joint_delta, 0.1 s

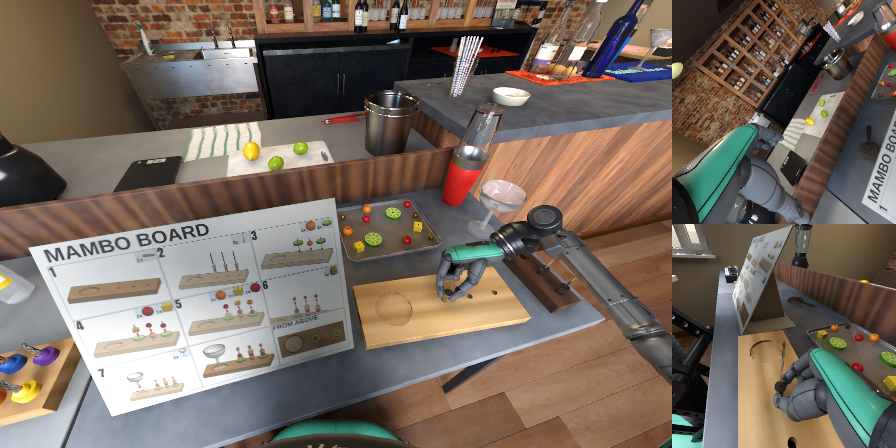R joints 16 46 -11 92 97 -94 -39, 366 -240 45, -48 27 -83, 44 90 4, 0, tips 16 37 124, 16 59 125, 7 45 63, -10 43 56, -22 42 51. L joints 84 121 -39 123 115 -67 -7, 320 422 454, 35 10 -93, -91 28 -31, 96, tips 15 12 123, 21 -106 124, 4 -106 125, -13 -107 122, -28 -104 102. Torso joints 332. Base. Head 0 42. Camera 103 0 512, 71 0 -70, 0 -100 0

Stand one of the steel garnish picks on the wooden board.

R499498498495497502495500t501508498i501490497r500500500l500500500 B500500500 E499499
